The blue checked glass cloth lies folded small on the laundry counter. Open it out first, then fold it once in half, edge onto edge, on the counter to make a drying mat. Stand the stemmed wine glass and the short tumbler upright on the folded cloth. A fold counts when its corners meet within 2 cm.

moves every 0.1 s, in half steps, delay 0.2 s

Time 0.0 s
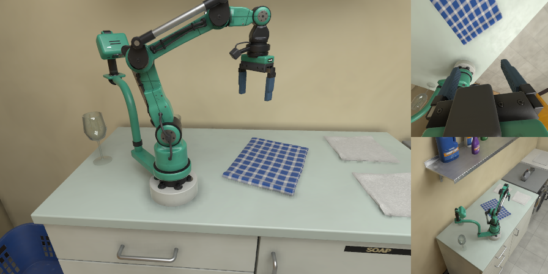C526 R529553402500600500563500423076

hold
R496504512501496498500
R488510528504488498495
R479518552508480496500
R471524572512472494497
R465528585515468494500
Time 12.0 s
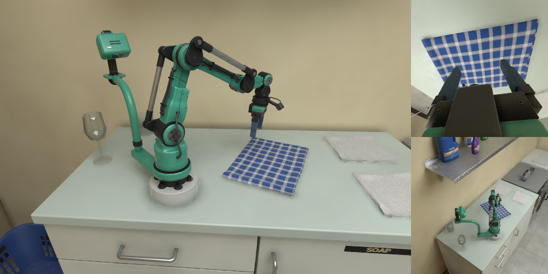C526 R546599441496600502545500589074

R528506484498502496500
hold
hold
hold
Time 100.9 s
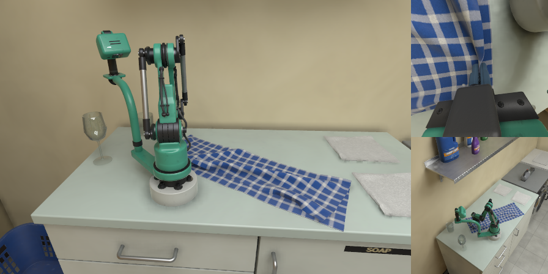C526 R467622442503596472446478419002

R486498492492500501500
R484498495
R476500498498502503500
R470502502501502506500
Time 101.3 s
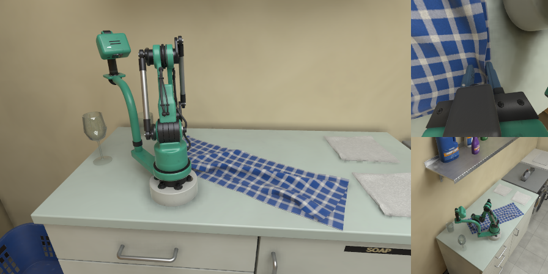C526 R464622441502595468446474420023

R466502504502500507500
R466502504504500508500
R465502505504502511500
R465502505504502511500
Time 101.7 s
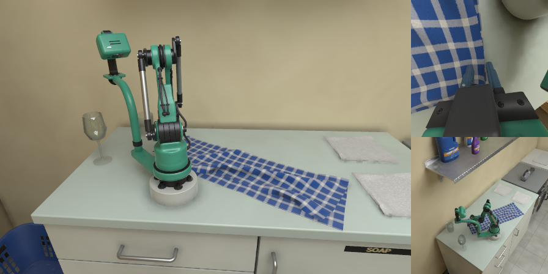C526 R458622441498595470447473420023

R467500507503502512500
R465500508504502514500
R464500510506504515500
R468494511504502514500
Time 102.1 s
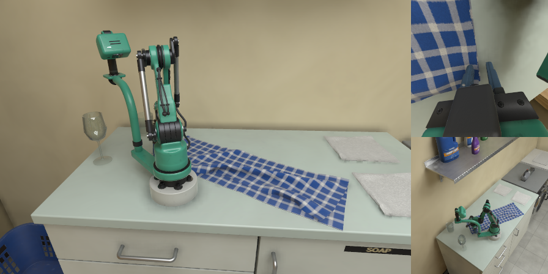C526 R451623443489596473448471420023

R489466514505500507500
R511442519508496496505
R534446522513484493500
R547462525517474491509
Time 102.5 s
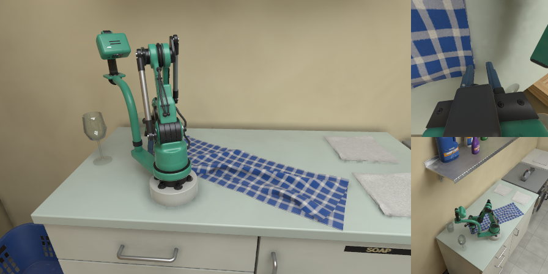C526 R448616446485596477449473418023

R554474528517470491500
R554480528517470491511
R545484523513476493500
R533488516509482495500
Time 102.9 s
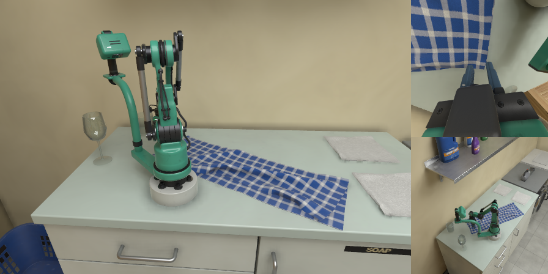C526 R459610452495599487466486407033

R518494509505490497500
hold
hold
hold
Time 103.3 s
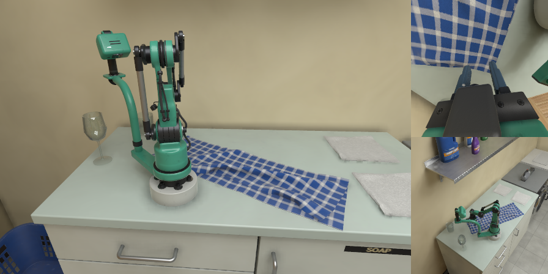C526 R463608454498600491473491404034

R519498495501496498500
R543496491503490500500
R569496484503482500500
R589494479504478501500
R598494476504476501500
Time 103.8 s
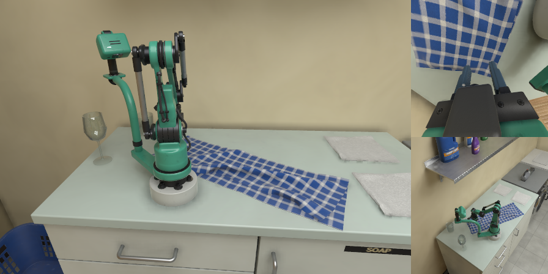C526 R474607451499600493482493402034

R601494476503474500500
R602494474503474500500
R604494473504474498500
R603494470506474499500
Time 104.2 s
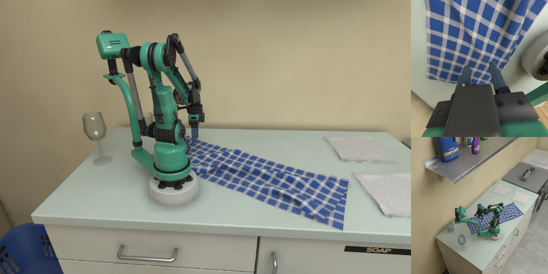C526 R495606445499600496500496400034

R601496466506474499500
R598496460504474498500
R597498455504472498500
R594498450501472498500
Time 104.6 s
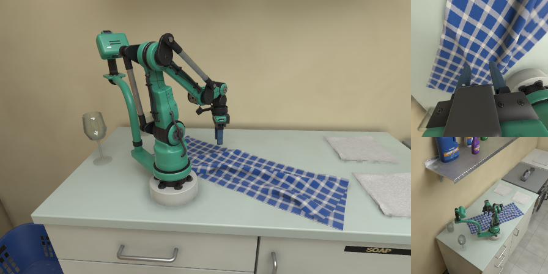C526 R513605438500600499516499401034

R589500443500474500500
R587500436500474500500
R585502432498474499500
R579504430498476499500
